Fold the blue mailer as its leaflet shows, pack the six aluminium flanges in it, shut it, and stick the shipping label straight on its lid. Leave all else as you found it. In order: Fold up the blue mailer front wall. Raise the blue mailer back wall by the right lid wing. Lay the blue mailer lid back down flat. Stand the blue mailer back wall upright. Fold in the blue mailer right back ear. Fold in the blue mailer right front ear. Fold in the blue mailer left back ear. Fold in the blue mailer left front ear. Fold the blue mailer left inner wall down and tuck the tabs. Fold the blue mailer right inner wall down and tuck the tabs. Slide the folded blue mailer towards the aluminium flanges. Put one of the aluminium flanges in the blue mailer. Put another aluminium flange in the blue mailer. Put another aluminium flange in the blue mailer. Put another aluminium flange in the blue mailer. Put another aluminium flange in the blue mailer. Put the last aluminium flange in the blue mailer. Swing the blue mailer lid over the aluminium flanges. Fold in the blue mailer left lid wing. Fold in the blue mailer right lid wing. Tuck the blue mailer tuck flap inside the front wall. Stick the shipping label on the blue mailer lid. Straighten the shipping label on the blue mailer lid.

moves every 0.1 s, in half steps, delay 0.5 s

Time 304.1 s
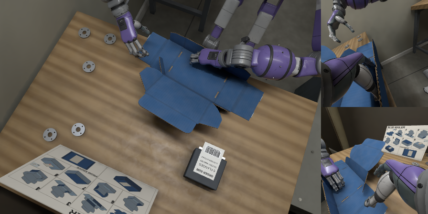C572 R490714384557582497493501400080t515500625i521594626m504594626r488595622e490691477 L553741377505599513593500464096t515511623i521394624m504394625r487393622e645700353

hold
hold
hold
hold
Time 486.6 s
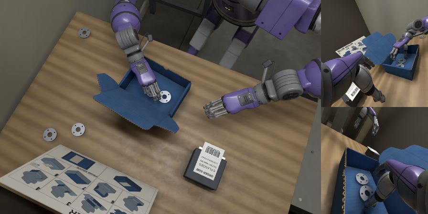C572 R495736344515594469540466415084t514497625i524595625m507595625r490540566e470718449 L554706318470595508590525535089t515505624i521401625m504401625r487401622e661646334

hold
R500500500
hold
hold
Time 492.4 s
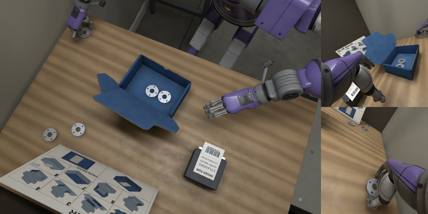C572 R419745415500600500432500426040t515509618i515584619m507543574r490540566e479701493 L554706318470595508590525535089t515505624i521401625m504401625r487401622e661646334

Rt501510499i500495498m500500497r500500497
Rt501509499m500500497
Rt501508499i500496498m500500497r500501497
Rt501507499i500496498m500500497
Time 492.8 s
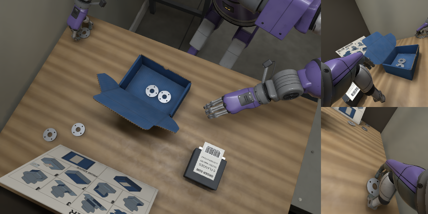C572 R419745415500600499432499427032t515512617i516576617m506543572r490540564e480702493 L554706318470595508590525535089t515505624i521401625m504401625r487401622e661646334

R500508500i500497498m500500497r500501497
Rt500506499m500500497
Rt501506499m500501498r500501498
Rm500501498
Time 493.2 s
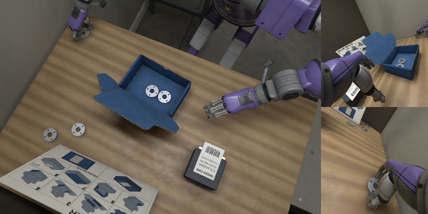C572 R418746415499600498432498427031t515514615i516576616m506544568r490540560e480702493 L554706318470595508590525535089t515505624i521401625m504401625r487401622e661646334

Rt501506499i501497498m500501499r500501499
R498504500
R500496500
R500488500t501505499
R500482500i500496498
R498480500
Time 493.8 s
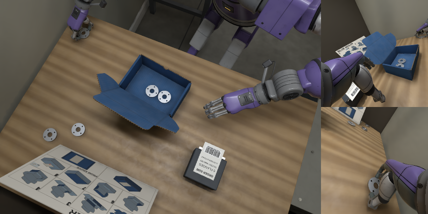C572 R419746415499600498432498427031t515514614i515576615m506544563r490542556e480702493 L554706318470595508590525535089t515505624i521401625m504401625r487401622e661646334

R498486500t500504499
hold
Rt500504499
hold
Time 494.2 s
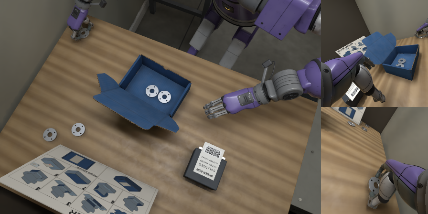C572 R419745415499600498432498427031t515515613i516577614m506545563r490543556e480702493 L554706318470595508590525535089t515505624i521401625m504401625r487401622e661646334

R504500498t500504499
R512500488500498500500
R526500476500496500500
R542498464500492500500
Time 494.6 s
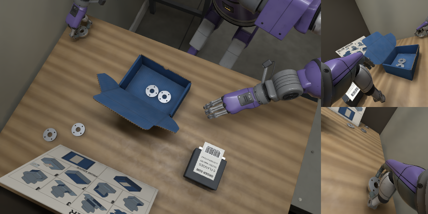C572 R418742415499600498432498427031t516515613i516577613m506545563r490543556e479701493 L554706318470595508590525535089t515505624i521401625m504401625r487401622e661646334

R554500454500490500500
R558498450500490500500
R560498448500490500500
R558498452500490500500
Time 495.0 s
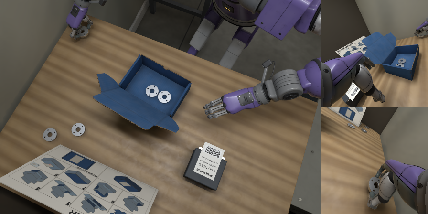C572 R419742414499600498433498426031t515515612i516577613m506545563r490543556e480701493 L554706318470595508590525535089t515505624i521401625m504401625r487401622e661646334

R558498450500490498500
R556496450500488498500
R558494448500488500500
R560492448498488500500t500504499
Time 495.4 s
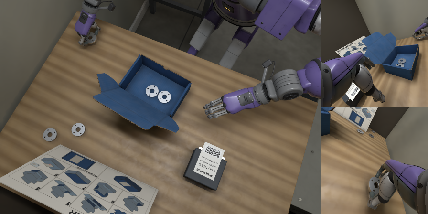C572 R430742405499600498437498422031t515515612i516577613m506545563r490543556e479702491 L554706318470595508590525535089t515505624i521401625m504401625r487401622e661646334

R558492450498488500500
R550496456500490500500
R542498462500490500500i501495498
R532498470
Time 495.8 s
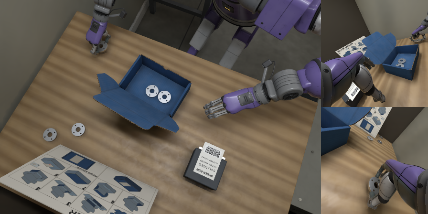C572 R442742394500600499444499417031t515515612i516577613m506545563r490543556e476703487 L554706318470595508590525535089t515505624i521401625m504401625r487401622e661646334

R524498480498494498500
R514498490
Ri500496499
hold
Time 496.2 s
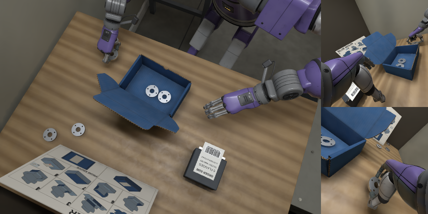C572 R454740384499600498451498413031t515515612i516577613m506545563r490543556e473707480 L554706318470595508590525535089t515505624i521401625m504401625r487401622e661646334

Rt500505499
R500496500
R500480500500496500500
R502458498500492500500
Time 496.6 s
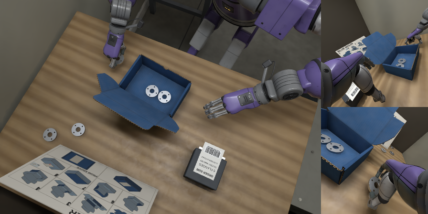C572 R460740379500600498454498411031t515515612i516577612m506545563r490543556e472710475 L554706318470595508590525535089t515505624i521401625m504401625r487401622e661646334

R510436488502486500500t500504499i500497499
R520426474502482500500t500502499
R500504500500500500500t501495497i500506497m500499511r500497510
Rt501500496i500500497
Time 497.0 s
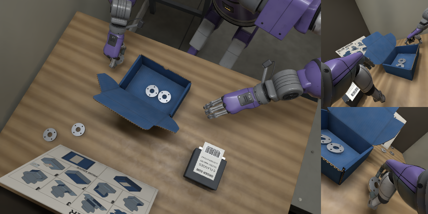C572 R460740379500600498454498411031t515515612i516577612m506545563r490543556e472710475 L554706318470595508590525535089t515505624i521401625m504401625r487401622e661646334

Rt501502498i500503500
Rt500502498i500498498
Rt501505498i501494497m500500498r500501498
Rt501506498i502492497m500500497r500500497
